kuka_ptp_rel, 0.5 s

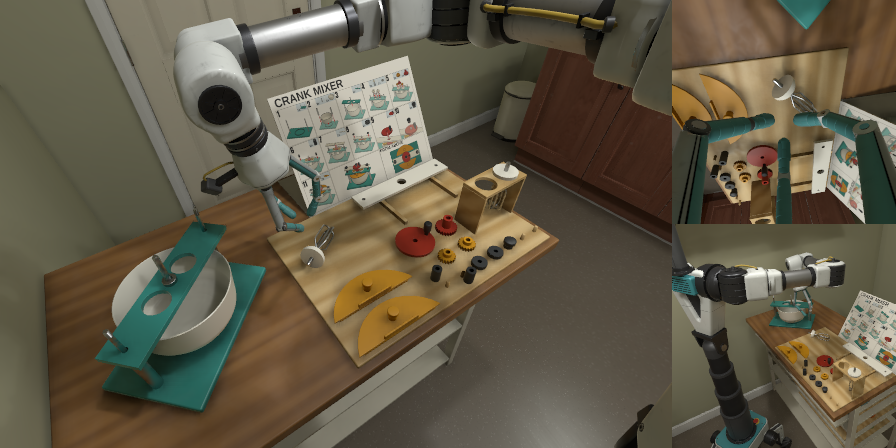R joints 85 43 -91 93 -103 103 -65, 507 -250 177, -8 -32 -94, 41 -87 26, 26, tips 0 -19 200, 17 10 199, -17 10 199. Torso joints 492. Base. Camera 216 132 616, 35 -62 -70, -89 -45 -5

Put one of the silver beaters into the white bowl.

PTP_REL {A1 9.65, A2 -13.31, A3 -20.03, A4 -3.95, A5 3.26, A6 0.47, A7 -4.27}
GRIP(20.5)
SET_thumb({thumb_x 0.0, thumb_y 2.4, thumb_z 0.0})
SET_index({index_x -1.9, index_y -0.7, index_z 0.0})
SET_middle({middle_x 0.9, middle_y -0.9, middle_z 0.0})
